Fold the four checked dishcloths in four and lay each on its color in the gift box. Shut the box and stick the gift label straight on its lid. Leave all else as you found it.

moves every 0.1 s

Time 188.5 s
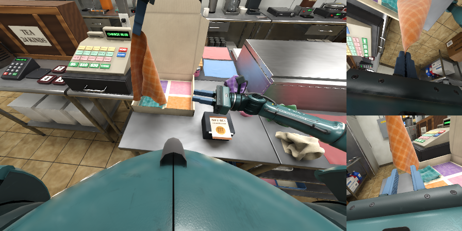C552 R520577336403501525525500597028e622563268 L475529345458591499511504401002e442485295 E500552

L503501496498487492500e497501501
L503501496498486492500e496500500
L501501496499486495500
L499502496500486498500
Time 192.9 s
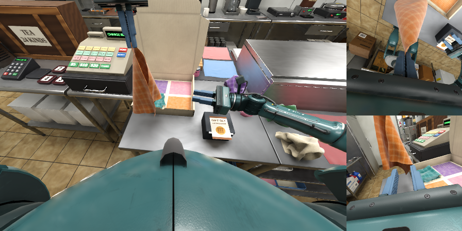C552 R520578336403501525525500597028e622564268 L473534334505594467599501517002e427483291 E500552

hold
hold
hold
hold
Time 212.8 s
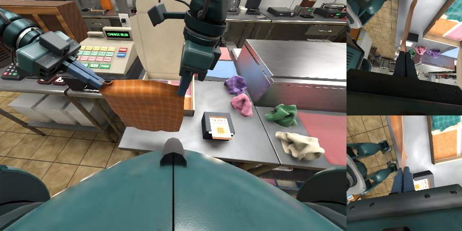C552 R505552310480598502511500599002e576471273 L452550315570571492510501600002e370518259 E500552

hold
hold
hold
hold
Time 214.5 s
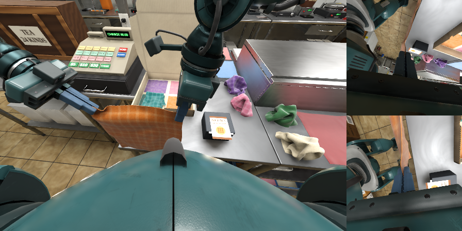C552 R503560293478597489510514599002e580476278 L449559298569570483510515598002e366530249 E500552

R499516485495500500500 L498516485495500501500
R499520493497500500500 L500521493
R500523497498500500500 L499523498498500500500
R501522497498500500500 L499520498498500500500
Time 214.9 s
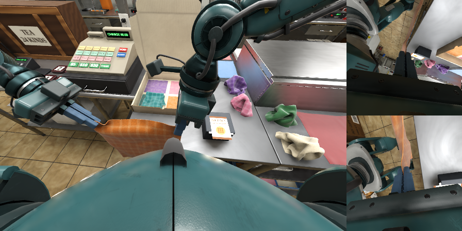C552 R503568288478596484510519598002e578478282 L449567294569569479510520598002e365534246 E500552

R501513498 L499512499498500501500
hold
hold
hold
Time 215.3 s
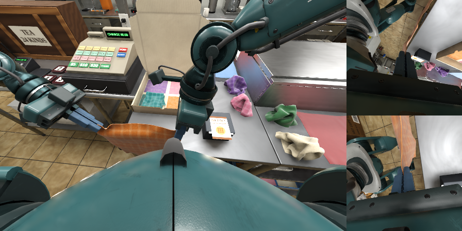C552 R503572288478596483510520597002e577479284 L448571293568569478509522597002e365534246 E500552

R500500500
R501501504499500500500 L500500505
R502502514498500500500 L501501514499500500500
R503502522497500500500 L502503522498500500500
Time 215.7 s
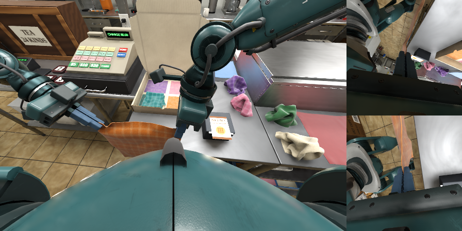C552 R503572291478596481510521597002e578480285 L449571296569569477509522597002e366532249 E500552

R503503525 L502504526498500501500
R503503525498500500500e501510510 L502503525498500501500
R503504524498500500500e500510510 L502502524498500500500
R503505524498500500500e500511511 L502504524498500500500
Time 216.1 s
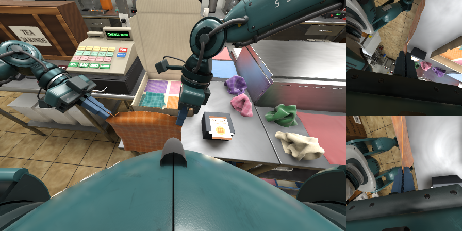C552 R504573301477595478510525596002e579485290 L450572307568569475510525596002e369526260 E500552

R502507524 L502507523
R502509523 L501508522
R502510522 L501508522
R502509522 L502509523
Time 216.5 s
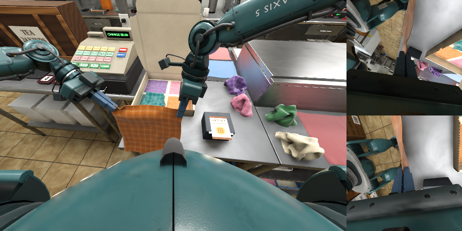C552 R505577311477595477510526596002e578491295 L451575317568568474510526596002e373524270 E500552

R502509523 L503509523
R502510522 L502510521
R501512518501500500500 L501512518501499500500
R501514516503500500500 L500514516502499500500
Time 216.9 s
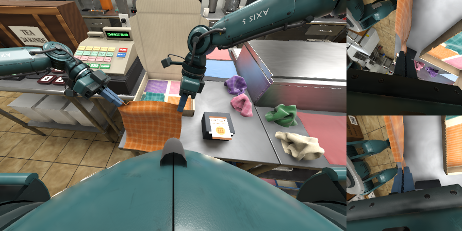C552 R506582320477595477510525596002e577496299 L452580326568569474510526596002e377524277 E500552

R501514516503500500500e499512508 L500515515503500500500
R502514516502500500500e501516509 L501515516503500500500
R503515516502500499500 L501515516502500500500
R503516515504500499500 L501516515503500500500
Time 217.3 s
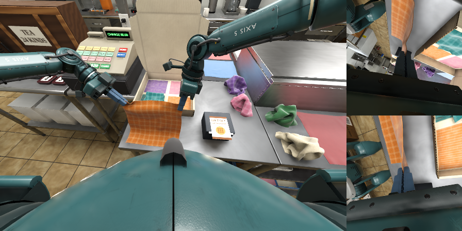C552 R507588328478596481510522597002e576502303 L452587333568569477510523597002e380526283 E500552

R502516515506500499500e501512506 L501516515506499500500
R502516515508500499500e503513505 L501517515508499500500
R502517516508500500500e500509504 L501517515508500500500
R502514512506500500500e500507503 L501513513507500499500
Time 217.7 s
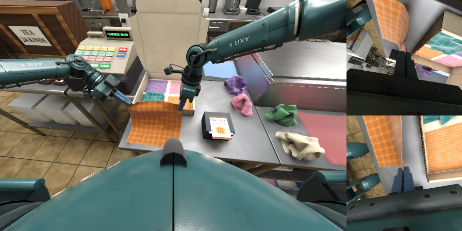C552 R508595334478597491510512599002e576506305 L453594339569571484510513599002e382529286 E500552

R501507506503500499500e500504502 L500507506
L500502501
R500499500501500500500
hold
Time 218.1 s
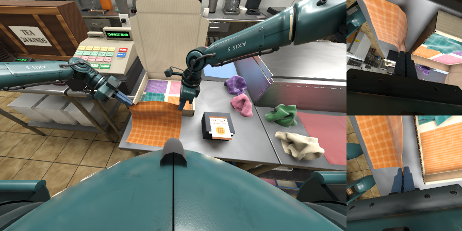C552 R508597336479598494510508599002e576507306 L453596341570570486510509599002e383530286 E500552

R501500500
hold
R499502498503500499500 L498501499503500500500
R497505495509500498500e498494498 L496504496509500500500
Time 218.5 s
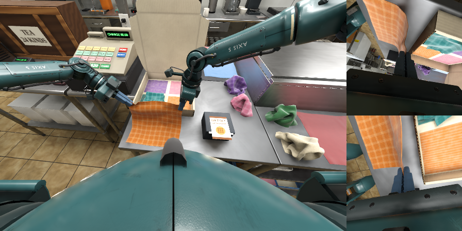C552 R508597336479598495510508599002e576507305 L453596341570571487510509599002e382530286 E500552

R496507492513500498500e497492497 L494506494513500499500
R495508492515500499500e493489497 L494507494515500498500
R496508491513500499500e491491498 L495508493514500499500
R497507489509500499500e495498500 L496509491510500500500
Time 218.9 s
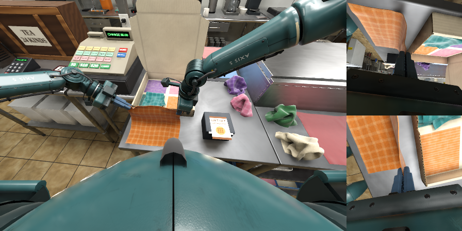C552 R506601332481597515510487599002e573503304 L451599338571570502510487599002e376532278 E500552

R499508487507500499500e499502501 L498508488507500500500
R499508487506500499500e500506503 L499508488506500499500
R499507488506500499500e501509504 L498507488505500499500
R499507488506500499500e503512505 L497507487505500500500
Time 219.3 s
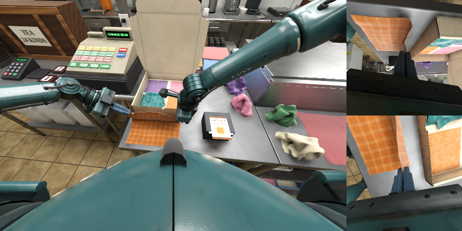C552 R505604326482595524510477597002e573506305 L450603333572569508510478597002e373534271 E500552

R499507487505500500500e501511504 L498507487506500500500
R498507488506500500500e497509504 L499507488506500499500
R498508488506500499500 L498508487506500499500
R498510487506500499500 L498509486506500500500
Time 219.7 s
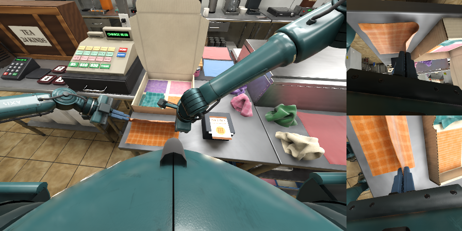C552 R504607321483593533510469594002e572510307 L450606327573567514509470595002e370536265 E500552

R499511485507500499500 L498510485507500500500
R500511485507500499500 L498510486507500499500
R499511485507500499500 L499511485507500499500
R499511485507501499500 L499511485507500500500
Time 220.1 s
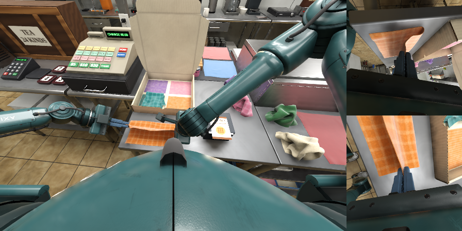C552 R503612315484589542509459591002e568516310 L449610321573565521509460591002e367539258 E500552

R499511485506501499500e482514506 L499512486506500500500
R499511487505500499500 L498512486505500500500
R499512488504500499500 L498513487504500499500
R499513488504500500500 L498513487503500499500
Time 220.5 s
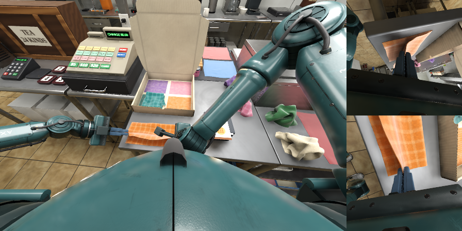C552 R503617309485586549509452587002e561523313 L448616315574562526509453588002e366541253 E500552

R499511490 L498511490502500500500
R500506495 L498506495
hold
hold
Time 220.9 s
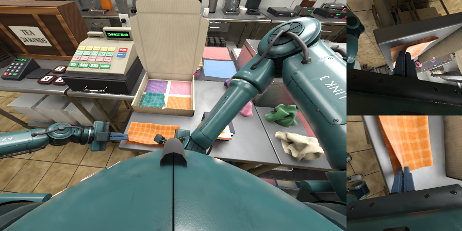C552 R502620306484585551509450586002e558527313 L448619312574562527509451587002e366541252 E500552

hold
R500500500501500500514 L500500500501500500514
R500500500501500500512 L500500500501500500512
hold
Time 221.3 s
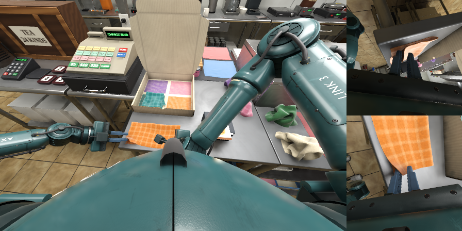C552 R503620306485584551509449586014e558527313 L448619312574561528509450586014e366542252 E500552

hold
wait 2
R506498499 L494498500
R512496498 L489496500
R514495499 L487495500
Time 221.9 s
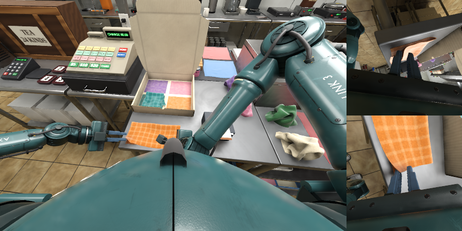C552 R505619305485584551509450586014e560526313 L445618312574561528509450586014e366541249 E500552

R513495499 L487495500
R513496499e509491498 L487496500
R512496499e508491498 L488496500
R507497500e505496498 L493497500
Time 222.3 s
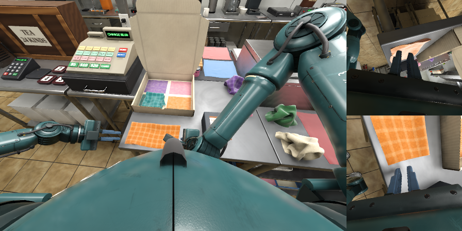C552 R510617305484584551509449586014e565523312 L440616312574561528509450586014e365540245 E500552

Re504499500
hold
hold
R506487506497496497500e521487494 L503494500501506504508
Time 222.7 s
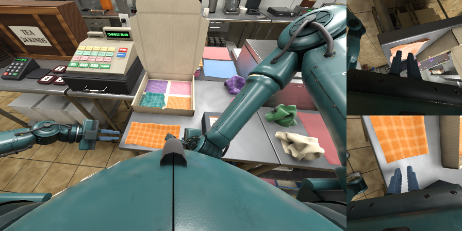C552 R511617305484584551509450586014e566523312 L439616312574561528509450586014e365540244 E500552

R513473511495492495500e543476486 L506487501502512509500
R515466512494491495500e546470480 L507484502503514511500
R515466511494491496500e542471476 L507484502503513511500
R514467512494490496500e538473474 L506485503503513511500
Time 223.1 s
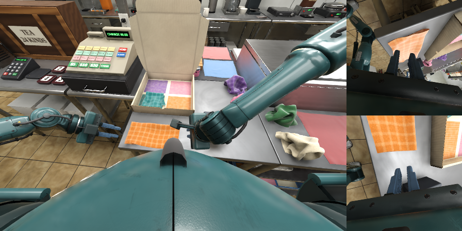C552 R517603310485589542495457590014e584511304 L442609313568571517532450581022e365539247 E500552

R516470513494490495516e532475474 L508486503503514511528
R521480516495492496500e534491476 L514492502503514511500
R527491518496493497500e540509478 L521499501503513511500
R531498520496493497500e540521480 L525502501503513510500
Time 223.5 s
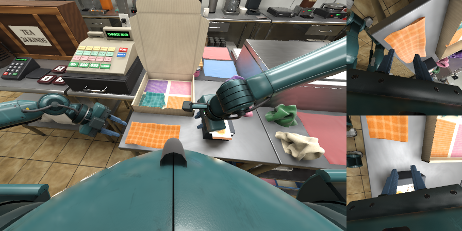C552 R526594316485593533481464592030e600507293 L448606313558581508555454569048e367537258 E500552

R532499521496493496500e534523482 L525501501503514510500
R532499520496493496500e526515482 L525501500503514510500
R532498520496494496500e518508484 L526501500503513510500
R531498521496494496500e518512486 L526502501503513511500
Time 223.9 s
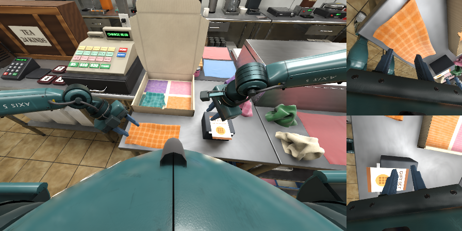C552 R540594325487596526471472591030e612514285 L459607314546589501575461554050e374534274 E500552

R531498522496493496500e515514489 L526502502503513511500
R531498522496493497500e510509491 L525502502503513510500
R531497521496493497500e506503493 L524501501503513510500e532488536
R531498520496494496500 L524501501503514510500
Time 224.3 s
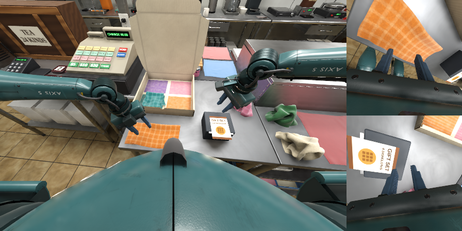C552 R554593334489598518460479589030e617518281 L470607314530595497589472536050e387530291 E500552

R531498520496494496500 L525501501502514510500
R532498520496493497500 L525501502503513510500
R532498520496493497500 L525501502503513511500
R532497520497494496500 L524501502503513511500
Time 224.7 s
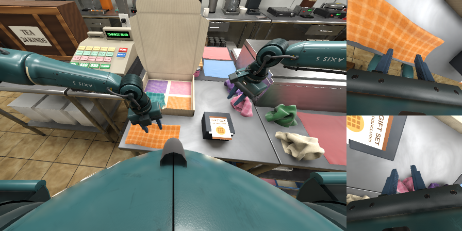C552 R568592343492599511451487586030e618520281 L480608315514599497598487515050e404526304 E500552

R531497521497494496510 L524502502503513510506
R533499521497494497500 L525507501502510507500
R537502522497495497500 L527513499501507505500
R538503523497495497500e492502510 L528515498501506504500e539505512
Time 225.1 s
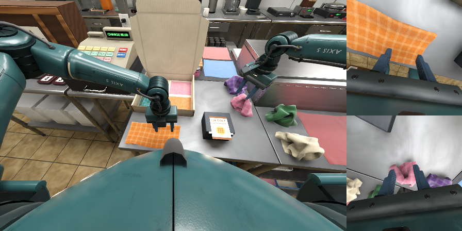C552 R581591351496600506444492583040e617522283 L490610315503600498600497501056e422527311 E500552

R537503524497495497500 L528514497502505504500
R537504524497495497500 L527513497502505504500
R534504521498496498500 L524513497501505504500
R521502513499498499500 L515508498
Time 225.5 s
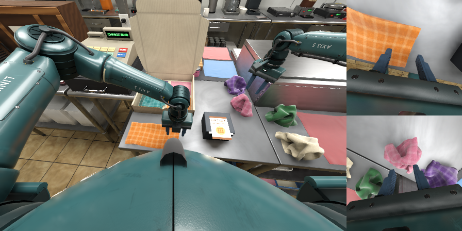C552 R599593362499600501437499578040e612524289 L503617314495600501600505492056e438530314 E500552

R507501505500499499500 L505503499
hold
hold
L500503500500501500500
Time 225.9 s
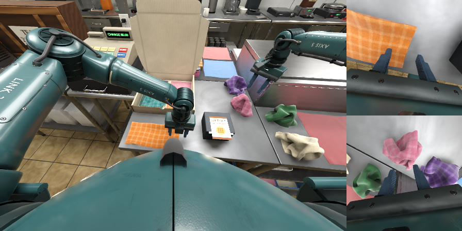C552 R600594363500600501437500577040e611525290 L504618314495600501599505491056e440530315 E500552

L500505500
L500507500
L500507500
L501507500
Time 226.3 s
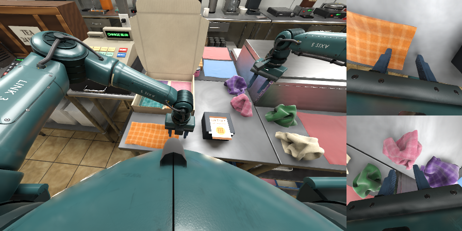C552 R600594363500600501437500577040e611525290 L504620314495600501599505490056e440532315 E500552

L501507500
L501507500
L501506501
L501504500
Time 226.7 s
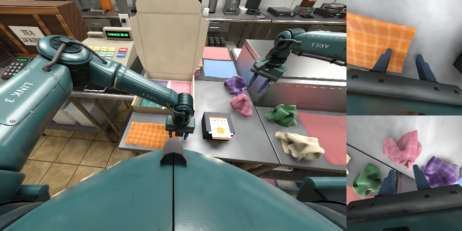C552 R600594363500600501437500577040e611525290 L505623314495600501599505490056e441534315 E500552

hold
L500500500
hold
L500500500500500500495
L499500500500500501500
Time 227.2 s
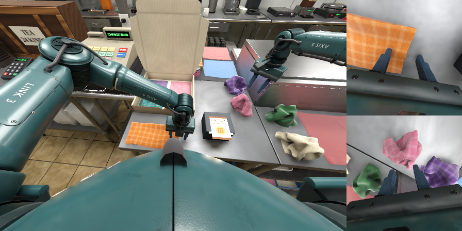C552 R600594363500600501437500577040e611525290 L505624314495600501599505490053e442534315 E500552

L497501500500500501493
L497501500501500502500
L497500500501500502495
L497500500500500502500
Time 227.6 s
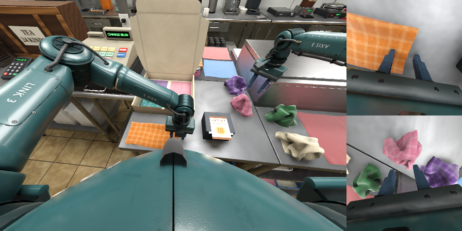C552 R600594363500600501437500577040e611525290 L504624314492600502599508490041e442534315 E500552

L496500500500500502495
L496501500
L497501500500500501494
L496501500
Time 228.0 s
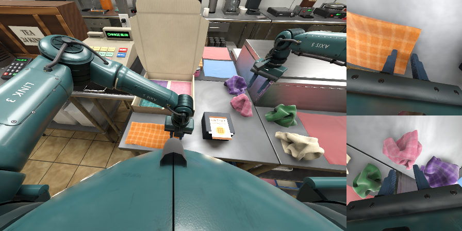C552 R600594363500600501437500577040e611525290 L503624314490600502599510490031e442534315 E500552

L496501500500500501495
L496501501
L496500501500500501495
L496500501
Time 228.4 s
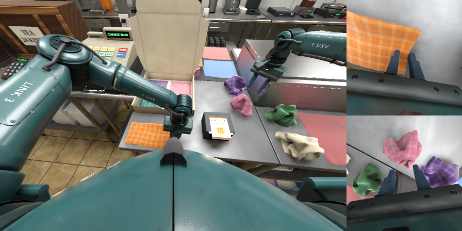C552 R600594363500600501437500577040e611525290 L501624314490599502599510490022e441533315 E500552

L497500500500500500495
L498500500
L498500501500500500495
L498500501
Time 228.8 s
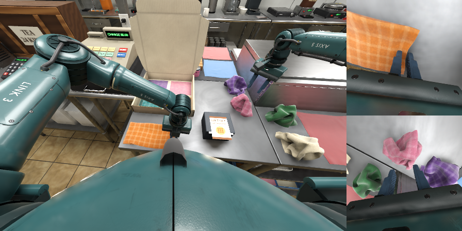C552 R600594363500600501437500577040e611525290 L500624314490599501599511490011e440533315 E500552

L497500500500500500497
L497499500
L497500500
L497500501500500500495
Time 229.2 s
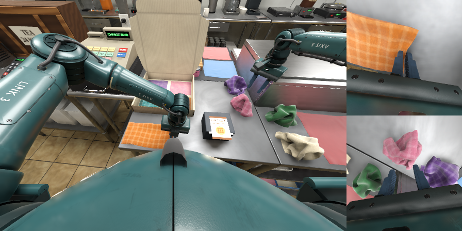C552 R600594363500600501437500577040e611525290 L499624314490599502599511490008e439533315 E500552

L497499501
L497501500
R500500500
hold
hold
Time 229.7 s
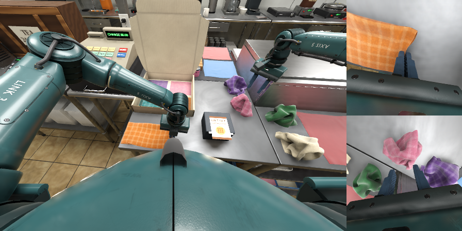C552 R600594363500600501437500577040e611525290 L498623315490599502599510490003e438532315 E500552

L494502500
L490502501
L489502501
L489503499
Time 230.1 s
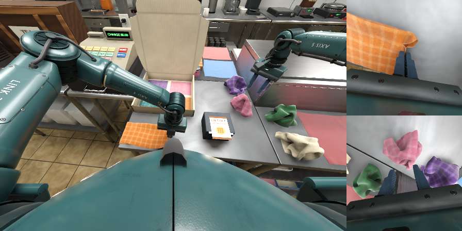C552 R600594363500600501437500577040e611525290 L495623315490599502599511490002e436532314 E500552

L489502500
L490501501
L490500501
L491500500
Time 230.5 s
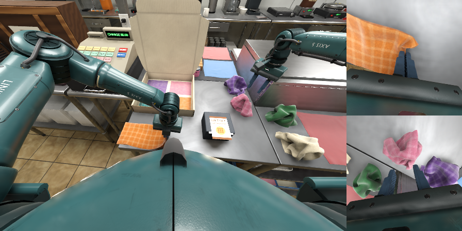C552 R600593363500600501437500577040e611525290 L491623315490599501599510490002e431531314 E500552

L494500500
hold
hold
hold
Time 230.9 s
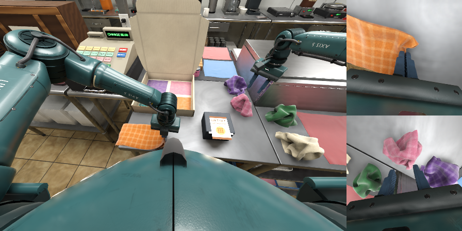C552 R600593363500600501437500577040e611524290 L489623315490599502599511490002e430531314 E500552

L497495501
L493490501500500499500
L492489502
L492489502500500498500
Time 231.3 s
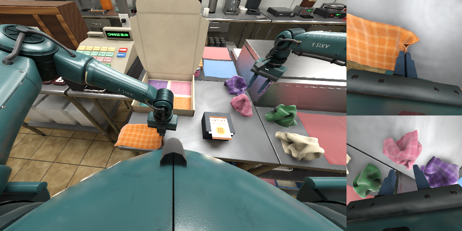C552 R600593363500600501437500577040e611525290 L486619316491600502599509490002e427529313 E500552

L490488501499500498500
L488486501499500497500e480488493
L487486501500500496500
L486486502500500496500
